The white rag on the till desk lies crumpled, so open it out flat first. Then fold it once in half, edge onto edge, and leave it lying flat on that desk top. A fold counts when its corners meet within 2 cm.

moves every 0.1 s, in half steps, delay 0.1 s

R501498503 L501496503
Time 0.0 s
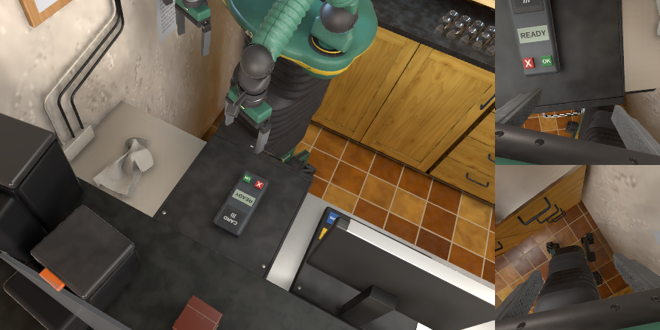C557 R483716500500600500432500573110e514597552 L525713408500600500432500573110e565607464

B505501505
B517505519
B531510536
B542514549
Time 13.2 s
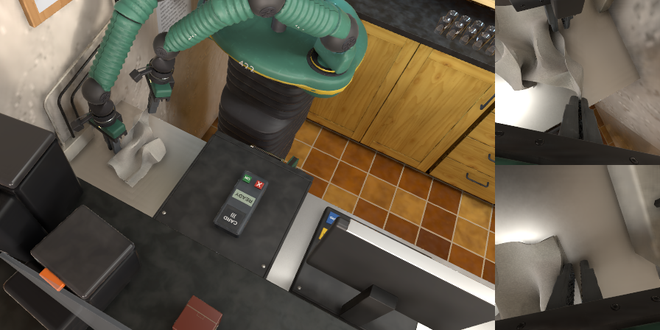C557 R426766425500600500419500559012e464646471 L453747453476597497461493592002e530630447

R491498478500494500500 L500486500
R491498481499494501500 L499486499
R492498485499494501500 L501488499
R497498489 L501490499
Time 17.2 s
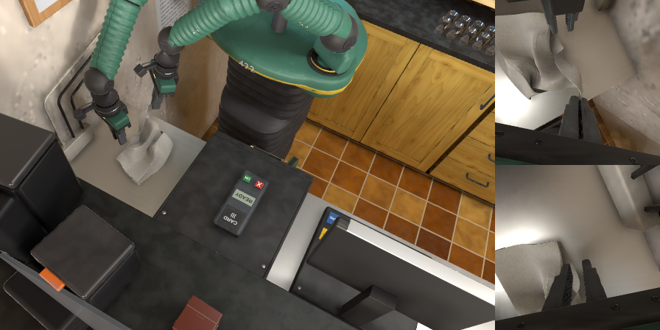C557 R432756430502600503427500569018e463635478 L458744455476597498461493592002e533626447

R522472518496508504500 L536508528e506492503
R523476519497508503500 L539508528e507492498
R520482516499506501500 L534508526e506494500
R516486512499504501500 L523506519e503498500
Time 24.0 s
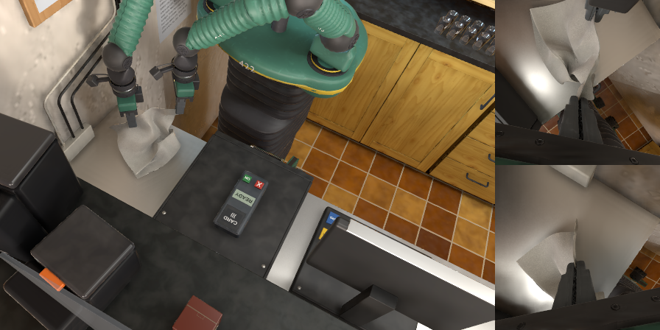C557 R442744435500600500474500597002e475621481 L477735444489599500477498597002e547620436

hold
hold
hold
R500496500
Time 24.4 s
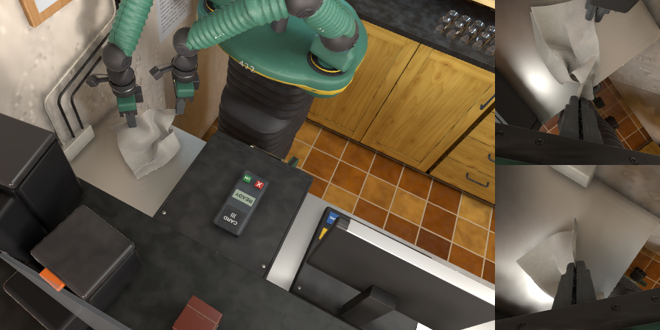C557 R442744435500600500474500597002e475621481 L477735444489599500477498597002e547620436

R499498499
R493500499
R489500498
R484500496
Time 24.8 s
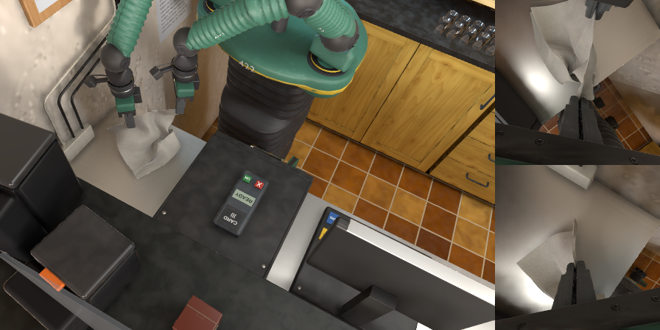C557 R440744435501600500474500597002e474622481 L477735444489599500477498597002e547620436

R483502495
R483502495
R481502496
R481500496
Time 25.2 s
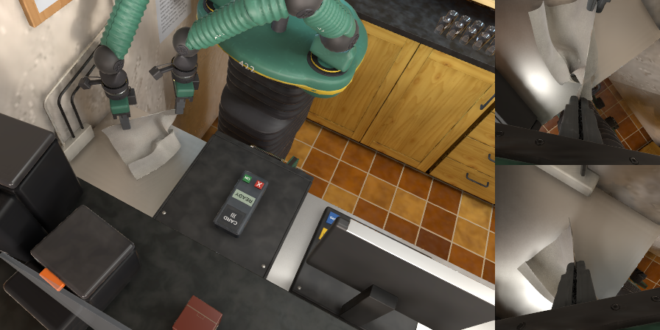C557 R436745433501600500474500597002e472624480 L477735444489599500477498597002e547620436

R483502495
R483502495499500501509
R484502496
R487498496
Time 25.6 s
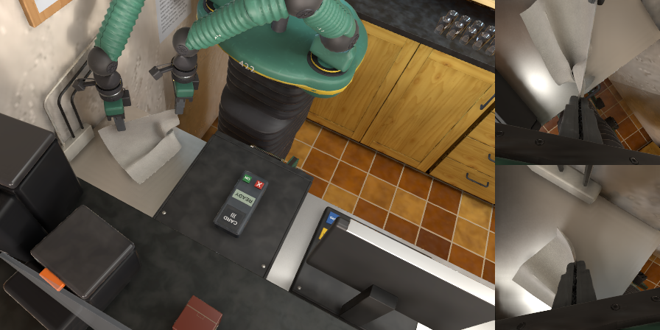C557 R433746432501600500474500597002e469626479 L477735444489599500477498597002e547620436

R491498498
hold
hold
hold
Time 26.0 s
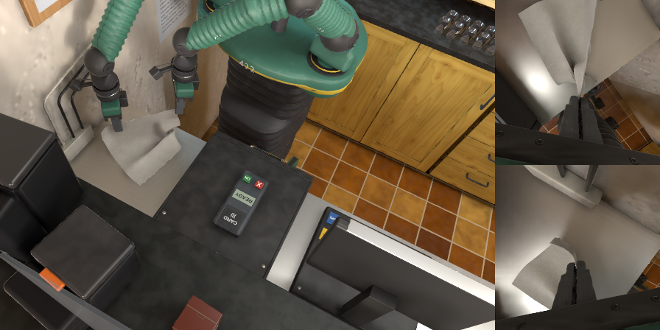C557 R432746432501600500474500597002e469627479 L477735444489599500477498597002e547620436

hold
hold
hold
hold
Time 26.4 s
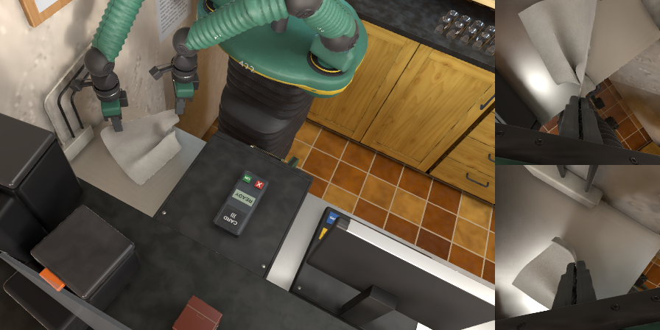C557 R432746432501600500474500597002e469627479 L477735444489599500477498597002e547620436

R499492501500502503500 L508494500499502499500
R499486504500504503500 L513490498499504499500
R497476506499508501500 L517484497500508497500
R499468507500512500500 L520480494501510496500
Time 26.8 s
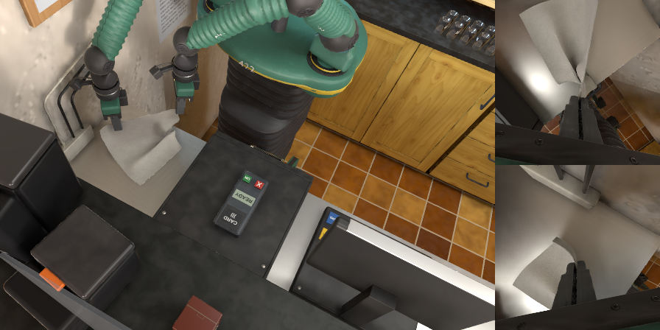C557 R431744433500600500477500597002e470625480 L478734444490599500480498598002e548619436

R498462509500514500500 L522476491500512494500
R498458511500516500500 L522472488498514493500
R499450516499520501500 L524468486498518493500e519498485
R504442523500524503500 L523462484500522494500
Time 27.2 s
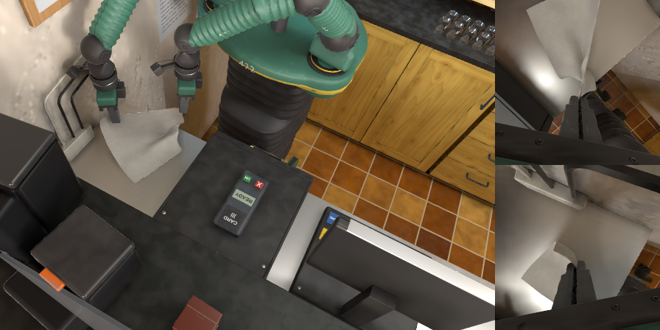C557 R431736435501600499489501599002e472621483 L481729441493600500490499600002e551618434

R508434529501528501500 L523458478500526494500
R513426533501530501500 L522452477498530493500
R513424539500534500500 L519450477500532492500
R516424542500534500500 L517448475500532494500
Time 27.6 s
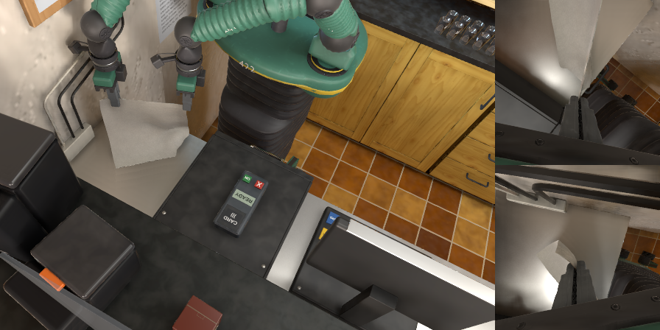C557 R433722441500600499510501599002e479611490 L485720436497600501511500599002e557616432

R519426542501536499500 L516446477500530494500
R521430542503536500500 L515442478498530496500
R521438542503534500500 L511444480500530497500
R521446539501530501500 L509448481499526499500
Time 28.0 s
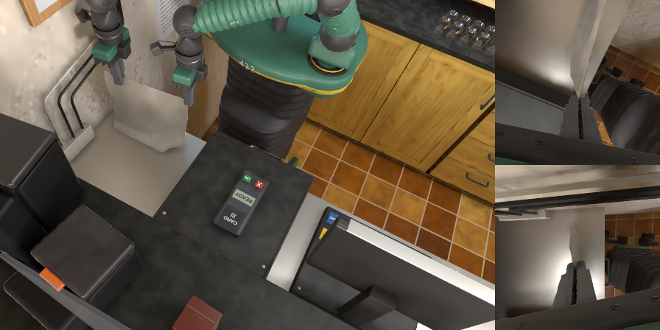C557 R437709450500600499534501594002e486604500 L486708432499600501532499595002e561614432

R515458531500522500500 L508460486499520499500
R511470521500514500500 L507472490499514499500
R505484513501508499500
L506494497
